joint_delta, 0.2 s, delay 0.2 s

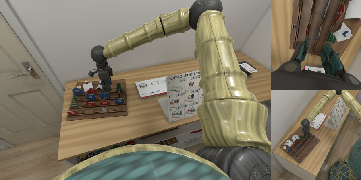R joints 109 33 58 107 100 66 -5, 705 -89 152, 0 0 -100, 95 -30 0, 45. Torso joints 745. Base. Head -24 49. Camera 122 -32 741, 61 -26 -75, -40 -92 0

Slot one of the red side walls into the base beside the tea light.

R474402522467504486567500 B500500500
